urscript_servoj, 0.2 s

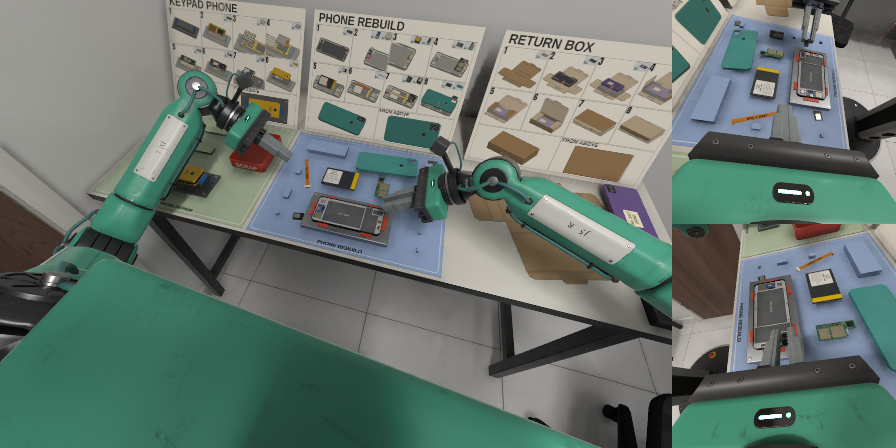R joints 64 33 -76 104 -81 47 -38, 531 54 60, -7 81 -59, 100 8 0, 11. L joints 25 45 -6 99 -78 93 -59, 557 308 98, 6 -82 -57, -100 -8 0, 0. Torso joints 555. Base. Camera 123 26 534, 54 20 -81, 34 -94 0
servoj([1.1176, 0.5702, -1.3316, 1.8101, -1.4166, 0.8251, -0.6692]) # right
rq_move(228) # right
servoj([0.4389, 0.7872, -0.1053, 1.7294, -1.3654, 1.6202, -1.0372]) # left
rq_move(255) # left
set_torso([0.555])
set_base([0.000, 0.000, 0.0000])

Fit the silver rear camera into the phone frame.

servoj([1.1221, 0.5549, -1.3614, 1.8028, -1.4359, 0.7928, -0.6509]) # right
rq_move(232) # right
servoj([0.4399, 0.7873, -0.1053, 1.7297, -1.3650, 1.6205, -1.0361]) # left
rq_move(254) # left
set_base([0.000, 0.000, -0.0002])
